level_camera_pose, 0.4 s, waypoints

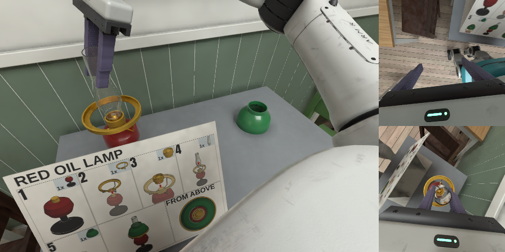R -211 203 364, -37 92 -11, -67 -18 72, 41. L -330 219 -153, 0 100 0, 80 0 60, 128. Base. Head -37 45. Camera 1352, 0 71 71, 100 0 0
R447551341463592489433482572041 L418555212500600500580500560128 B500500500 E500500

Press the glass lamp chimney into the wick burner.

R448553341463592489433481572031
